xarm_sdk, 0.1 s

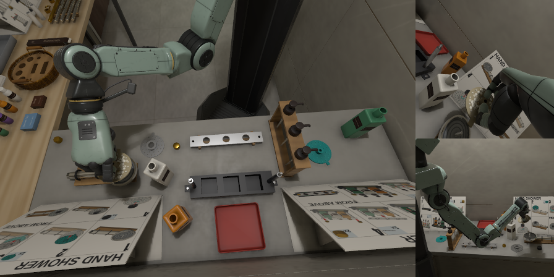R 728 -26 981, 30 -1 -95, 66 73 20, 7, tips 23 37 128, 24 72 131, 8 54 76, -14 52 67. Base. Camera 676 273 1468, -31 -24 -92, -57 82 -3
arm.set_servo_cartesian([728.5, -26.1, 981.1, 168.4, 13.2, 135.2])
arm.set_gripper_position(49)
arm.move_thumb(22.8, 37.4, 128.3)
arm.move_index(23.9, 72.1, 130.8)
arm.move_middle(8.0, 54.1, 76.1)
arm.move_ring(-13.6, 51.9, 67.1)
base.move(0.0, 0.0, 0.0)

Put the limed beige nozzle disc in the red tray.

arm.set_servo_cartesian([721.3, 17.5, 1010.3, 164.7, 14.7, 134.8])
arm.set_gripper_position(0)
arm.move_thumb(23.5, 46.3, 124.4)
arm.move_index(26.1, 61.9, 125.6)
arm.move_middle(8.1, 54.2, 76.1)
arm.move_ring(-13.6, 51.9, 67.0)
base.move(-0.1, 0.0, 0.0)
